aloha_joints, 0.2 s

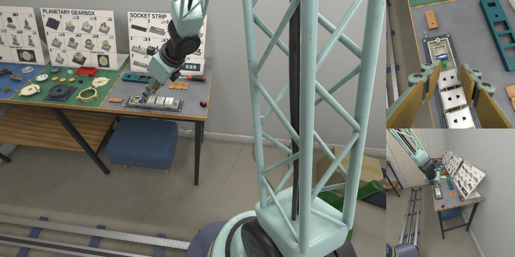R joints -3 26 128 -90 -22 -123, 731 165 70, 38 40 -83, 67 -74 -5, 42. Torso joints 18. Base. Camera 53 186 590, 61 -20 -77, -32 -95 0
[-0.052, 0.460, 2.232, -1.574, -0.390, -2.146, 0.24, 0.018, 0.000, 0.000, 0.000]

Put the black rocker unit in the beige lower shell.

[-0.075, 0.429, 2.255, -1.581, -0.283, -1.972, 0.24, 0.018, 0.000, 0.000, 0.000]
